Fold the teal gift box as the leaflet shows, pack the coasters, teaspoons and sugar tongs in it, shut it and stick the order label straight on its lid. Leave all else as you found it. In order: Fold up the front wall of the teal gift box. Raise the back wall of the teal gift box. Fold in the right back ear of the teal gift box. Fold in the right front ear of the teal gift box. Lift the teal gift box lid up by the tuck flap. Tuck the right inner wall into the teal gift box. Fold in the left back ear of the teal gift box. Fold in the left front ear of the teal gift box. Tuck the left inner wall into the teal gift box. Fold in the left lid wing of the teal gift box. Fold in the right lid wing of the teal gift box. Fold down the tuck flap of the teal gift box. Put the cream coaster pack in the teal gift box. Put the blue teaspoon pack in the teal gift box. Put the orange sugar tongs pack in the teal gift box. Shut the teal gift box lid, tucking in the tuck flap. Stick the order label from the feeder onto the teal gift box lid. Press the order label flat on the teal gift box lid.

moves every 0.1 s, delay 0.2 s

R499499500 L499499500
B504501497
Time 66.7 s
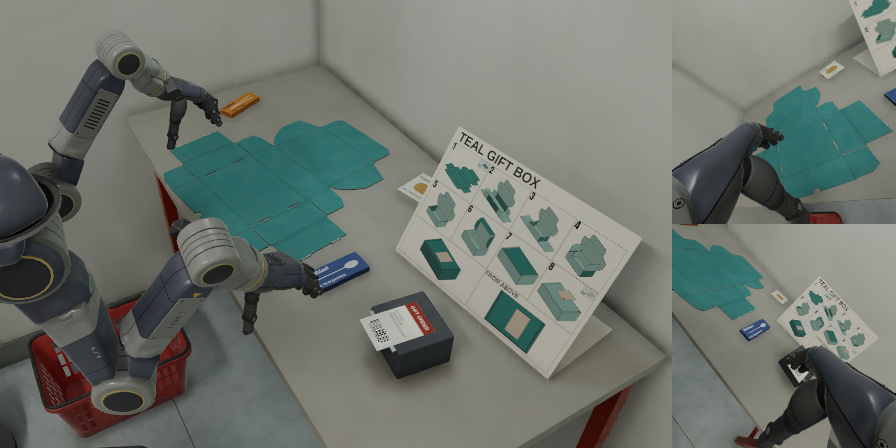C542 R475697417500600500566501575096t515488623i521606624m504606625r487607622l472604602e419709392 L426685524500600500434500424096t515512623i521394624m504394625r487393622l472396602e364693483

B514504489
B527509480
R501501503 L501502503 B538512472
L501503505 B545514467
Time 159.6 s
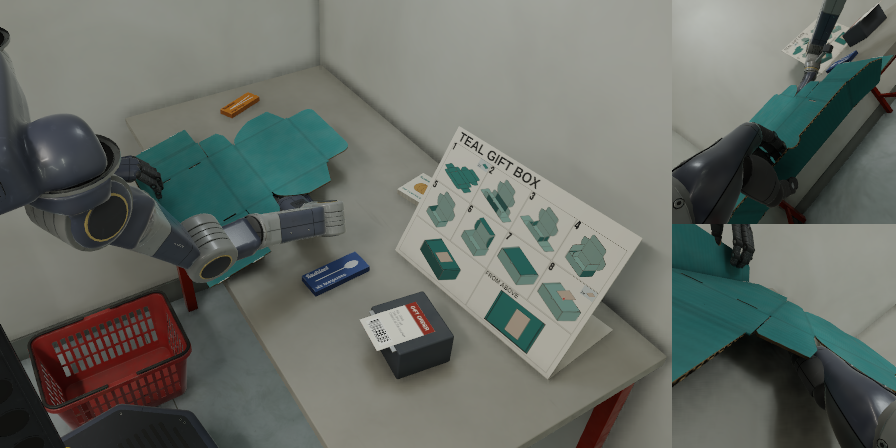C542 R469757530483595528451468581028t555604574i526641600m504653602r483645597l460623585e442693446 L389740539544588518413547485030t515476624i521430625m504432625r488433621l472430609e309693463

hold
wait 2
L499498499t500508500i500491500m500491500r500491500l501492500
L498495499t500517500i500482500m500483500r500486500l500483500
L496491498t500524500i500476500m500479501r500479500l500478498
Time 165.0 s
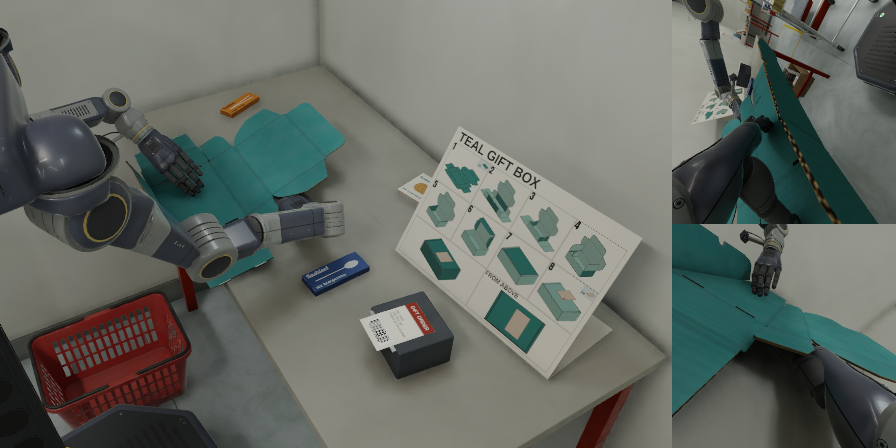C542 R469757530483595528451468581028t555604575i526641601m504653602r483645597l460623585e442693446 L402748566542586527442503581096t512537605i518368605m504369608r488369604l470376585e318694521

Ri501504494 Lt507498502i507506505
Rt501500499i501504494
Ri501503494 L500510500t508498502i507507505
Rt500500499i501503494 L499512500t508498503i507507506
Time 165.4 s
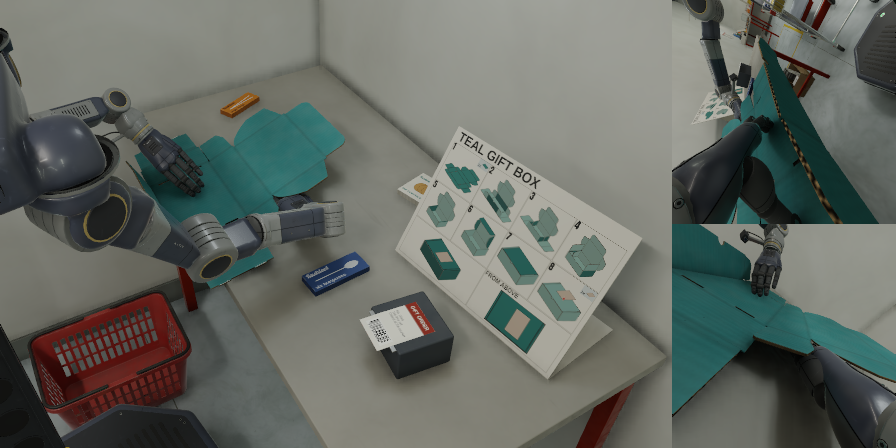C542 R469757530483595528451468581029t556604575i527642599m504653602r483645597l460623585e442693446 L402748566543586527442503581096t513537605i519368605m504369608r488369604l470376585e318694521

Ri501502494 L499513500t508497503i507508506
Ri500503493 L500514500i508508506
R499497501t501500499i500501496 L500515500t509497503i508509506
R499496503t502500500i501505492 Lt510497504i508509507
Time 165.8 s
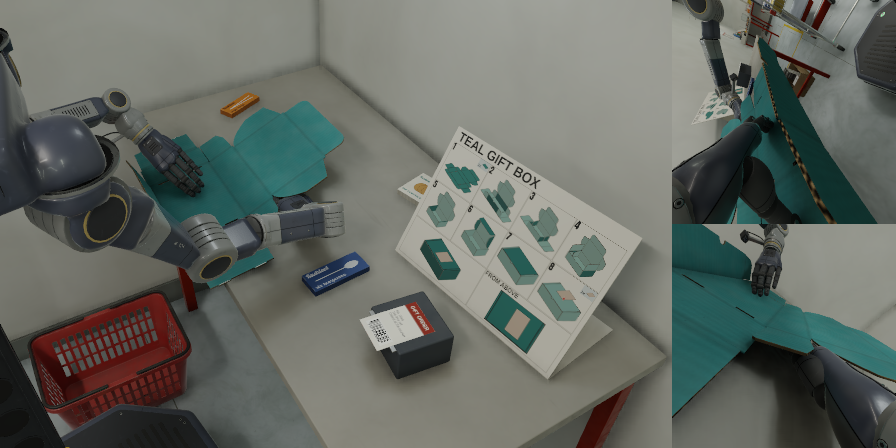C542 R469757530483595528451468581030t555604574i527643595m504653602r483645597l460623585e442693446 L402748567543586527442503581096t513537605i519368605m504369608r488369604l470376585e318694521

R499495505499500500500i501503496 Li509510507
R498493507499499500500i501502498
R496492507499499499500t499501498i500500501 Lt511497503i509511507
R495492505499499499500t499502498 Li509512508
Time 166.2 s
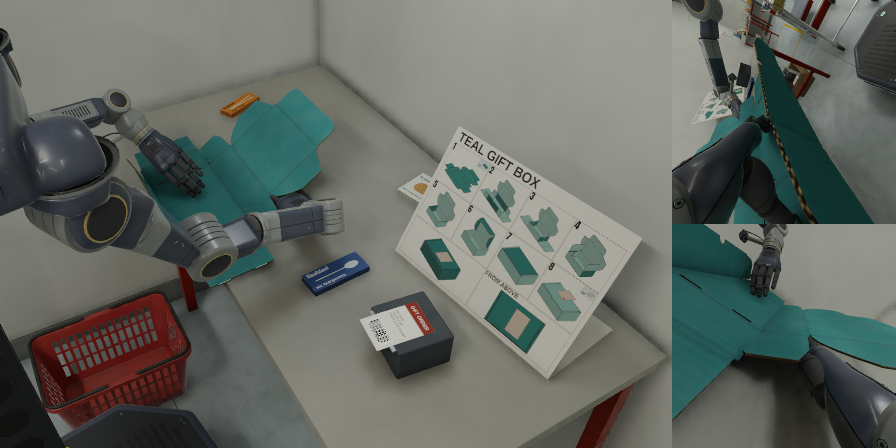C542 R469756531484595527451469581032t556603576i527646591m504653602r483645597l460623585e442692447 L402749567543586527442503581096t513537605i520368605m504369608r488369604l470376585e318694521

R495491503499499500500t500502497i500499502 Lt512497503
R494491502499498500500i499498504 Li509512508
R493491501499498500500 Li509513508
R491491501499497501500i499498504 L499514500
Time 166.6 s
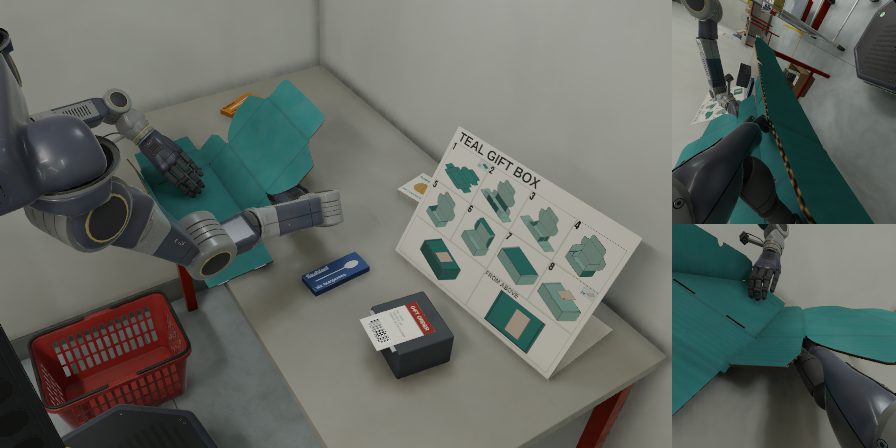C542 R467753532485596525449470581030t552604576i527645594m504653602r483645597l460623585e441692447 L402749566543586527442503581096t514537605i521368605m504369608r488369604l470376585e318694521

R491492500498497501500t503501496 Lt512496502
R491493500498497501500 Lt512496502i506514509
R491495499499496501500t504501496 Li505514509
R492495498499496501500t507500496 Lt513496502i505515509
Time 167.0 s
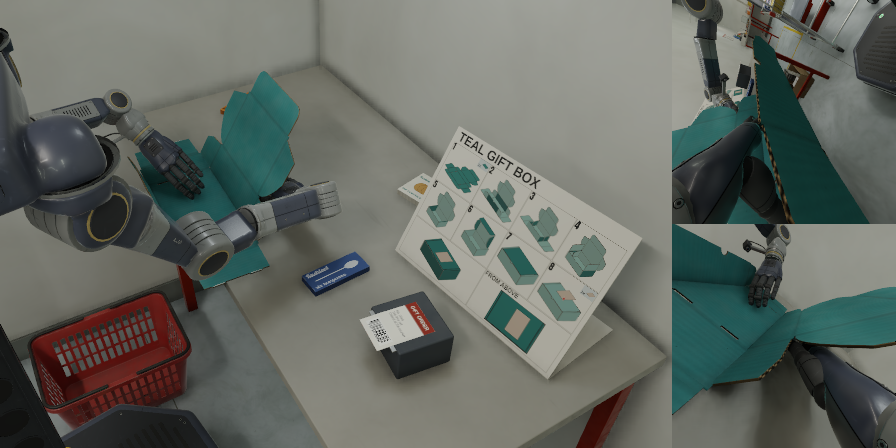C542 R464750533483596523446472579028t551605575i526644597m504653602r483645597l460623585e440693448 L402749566543586526443504582096t514537605i523368606m504369608r488369604l470376585e318694521

R491495497498496501500t508499496 Li504515509
R490496497498496501500t507499497
R490497496498496501500t508498497 Li504516510
R490499496499496500500t509498498
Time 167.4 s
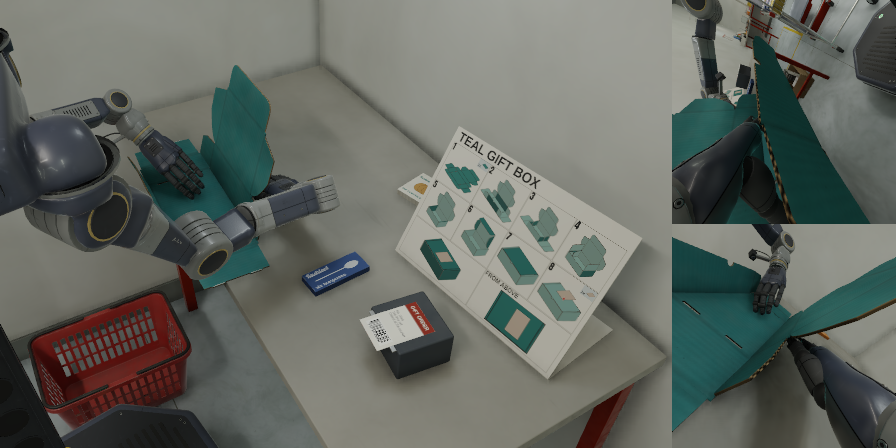C542 R461748532481596519443473577028t552606573i526644597m504653602r483645597l460623585e439693448 L402749566543586526443504582096t514537605i523368606m504369608r488369604l470376585e318694521

R490500496499496500500t509497499 Li503517510
R491501496498497500500t509497499
R493501496499497500500 Lt512496502
Rt508497500 Li503518510
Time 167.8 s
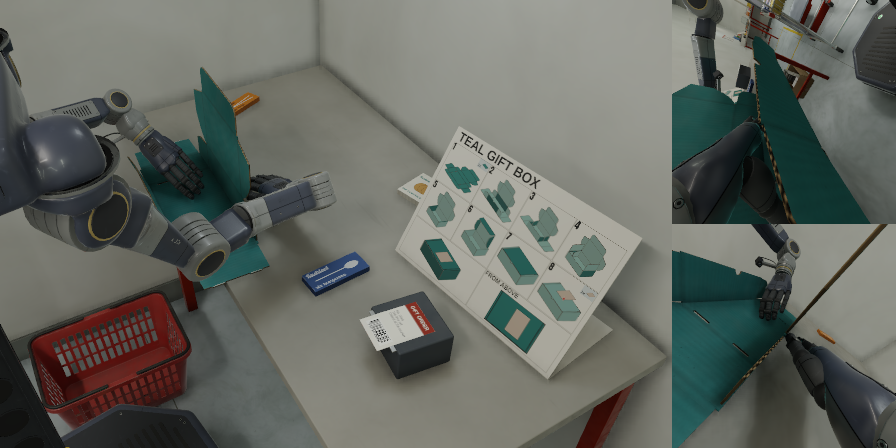C542 R458748530480596517440474576028t554605572i526644597m504653602r483645597l460623585e438694447 L402749566543587526443504582096t514537605i522369606m504369608r488369604l470376585e318694521

hold
Rt506497501 Lt511496502
R498502498499499500500t508496501 Li502519511
hold
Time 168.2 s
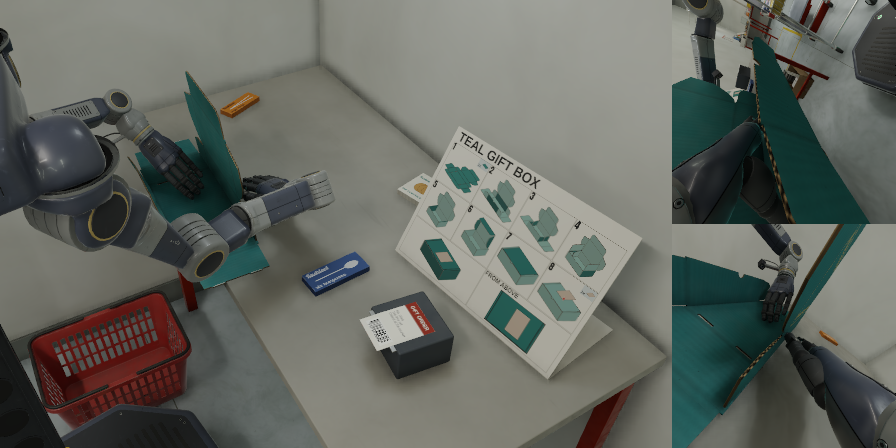C542 R457747530479596517439474575029t555605573i526644597m504653602r483645597l460623585e438694447 L402749566543587526443504582096t514537605i522369606m504369608r488369604l470376585e318694521

Rt507496501
Rt507496501 Lt510496502
Li502520511
R498503498t510495501
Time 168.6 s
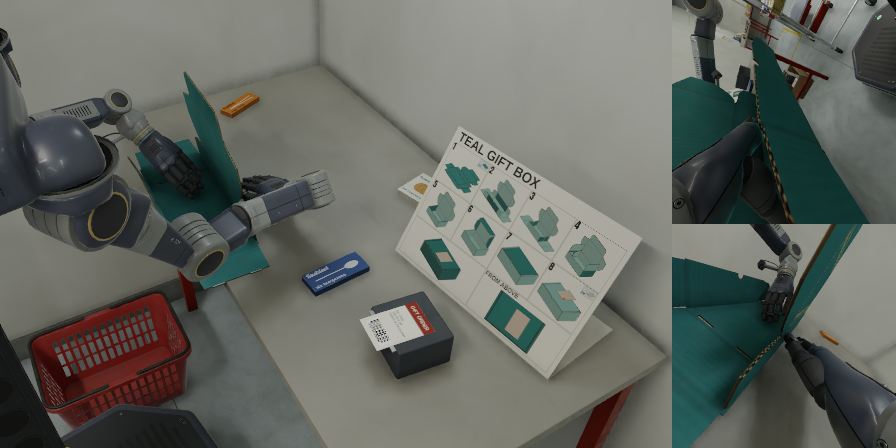C542 R457747530479596516440474575030t556604574i526644597m504653602r483645597l460623585e438694448 L402749566543587526444503582096t514537605i521369606m504369608r488369604l470376585e318693521

R497503498t510495501
R494502496t510495501 Li503521511
R492502495500500499500t503499501
R492504494e490507496
